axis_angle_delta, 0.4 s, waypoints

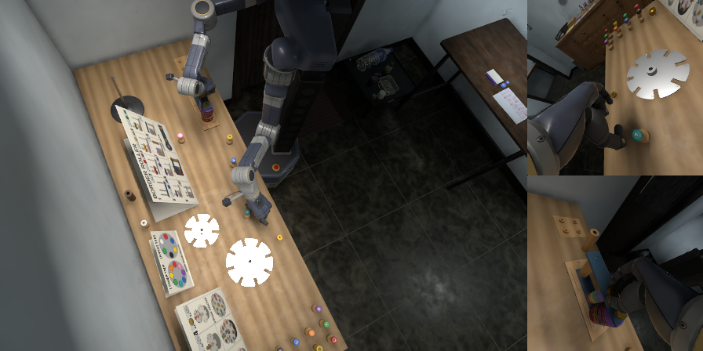R 368 100 138, 0 0 -100, -48 -88 0, 19, tips 15 29 125, 25 62 126, 6 64 126, -9 40 66, -21 39 60. L 153 651 111, 0 0 -100, 64 -77 0, 28, tips 16 -17 107, 16 -77 108, 6 -43 74, -10 -40 66, -21 -39 59. Base. Camera 304 948 1393, -14 -34 -93, -99 6 13

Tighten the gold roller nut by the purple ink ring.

right position: 0.0 0.0 -0.1; rotation: 0.00 0.02 -1.00 27.3; gripper: 0.2; thumb: 0.1 1.0 -0.3; index: -0.2 -0.6 -0.3; middle: 0.0 -0.6 -0.2; ring: 0.0 0.0 -0.4; little: 0.0 0.0 -0.3
left position: 0.0 0.0 0.0; gripper: 2.8; thumb: 0.0 0.0 0.0; index: 0.0 0.0 -0.1; middle: 0.0 0.0 0.0; ring: 0.0 0.0 0.0; little: 0.0 0.1 0.0
base: 0.0 0.0 0.0
